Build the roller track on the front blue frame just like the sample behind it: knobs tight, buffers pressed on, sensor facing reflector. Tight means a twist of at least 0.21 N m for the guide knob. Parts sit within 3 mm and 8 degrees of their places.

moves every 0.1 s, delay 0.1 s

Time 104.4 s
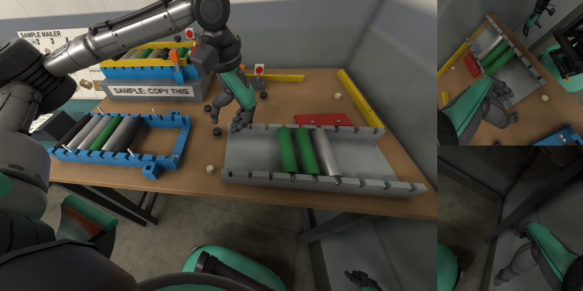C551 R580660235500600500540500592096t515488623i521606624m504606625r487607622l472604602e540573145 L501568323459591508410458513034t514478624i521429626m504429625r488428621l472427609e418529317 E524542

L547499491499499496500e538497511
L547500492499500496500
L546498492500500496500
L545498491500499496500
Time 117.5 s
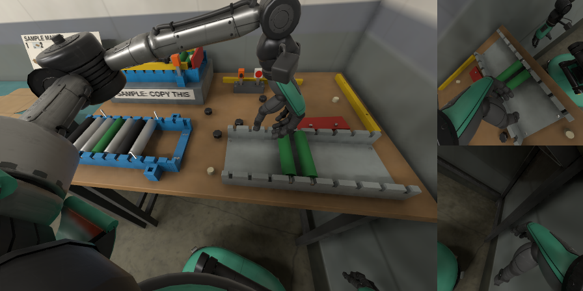C551 R581662236500600500540500592096t515488623i521606624m504606625r487607622l472604602e540575146 L526571319463593505408462513035t515478625i521429626m504428626r488428622l472427609e440530323 E524542

L544499492500500496500
L540505493500500496500
L534513494500499496500
L522522497e516507498
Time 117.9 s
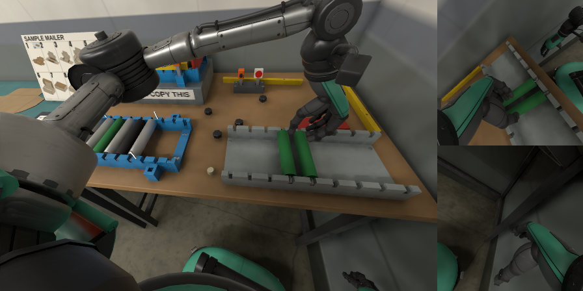C551 R580662236500600500540500592096t515488623i521606624m504606625r487607622l472604602e540575146 L545571315467594505406467513035t515478625i521429626m504428626r488428622l472427609e456530323 E524542

L510526499500500499500
L503524500
L502518500
L501510500
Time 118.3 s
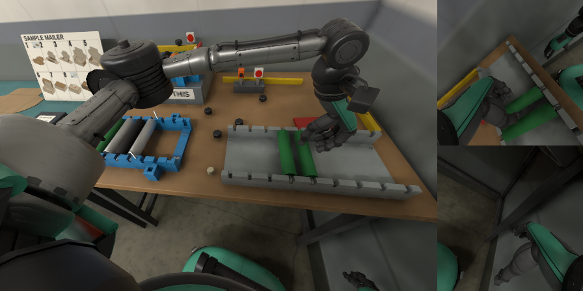C551 R580662236500600500540500592096t515488623i521606624m504606625r487607622l472604602e540575146 L552581314469595504406468512035t515478625i521429626m504428626r488428622l472427609e461534322 E524542

hold
hold
hold
L499500500
L499502500
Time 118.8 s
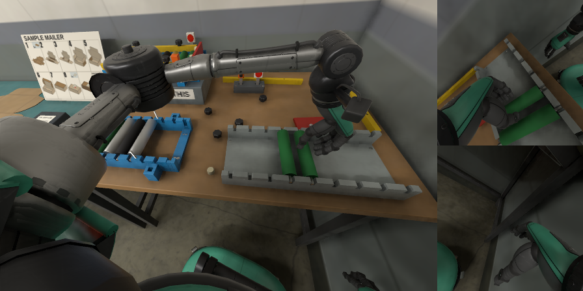C551 R580662236500600500540500592096t515488623i521606624m504606625r487607622l472604602e540575146 L552584314469595504406469512035t515478625i521429626m504428626r488428622l472427609e461535322 E524542

L499504500
L498505499
L498505499
L498504500
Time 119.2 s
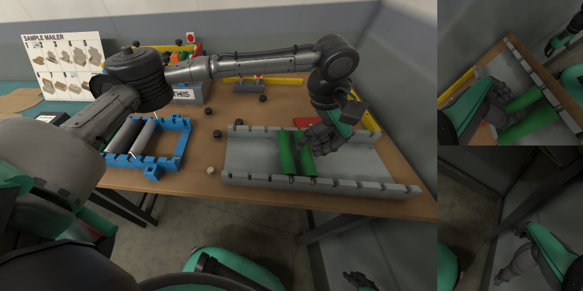C551 R580662236500600500540500592096t515488623i521606624m504606625r487607622l472604602e540575146 L552585314469595504406469512035t515478625i521429626m504428626r488428622l472427609e461536322 E524542

L498504500
L498504500
L499504500
L499504500
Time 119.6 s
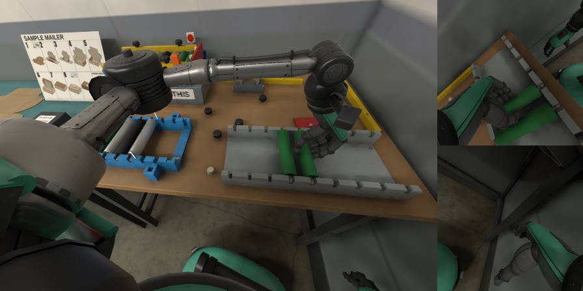C551 R580662236500600500540500592096t515488623i521606624m504606625r487607622l472604602e540575146 L551587314469595504406469512035t515478625i521429626m504428626r488428622l472427609e460537322 E524542

L499503500
L499501500
hold
hold
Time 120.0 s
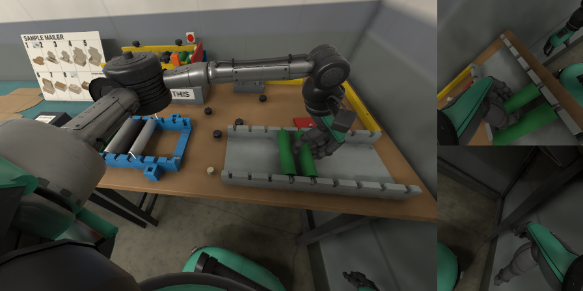C551 R580662236500600500540500592096t515488623i521606624m504606625r487607622l472604602e540575146 L551588314469595504406469512035t515478625i521428626m504428626r488428622l472427609e459538322 E524542

Lt500496500i500503500m500503500r500503500l500503500
Lt500494500m500506500r500506500l500506500
hold
Li500501499m500501499r500501500l500505500
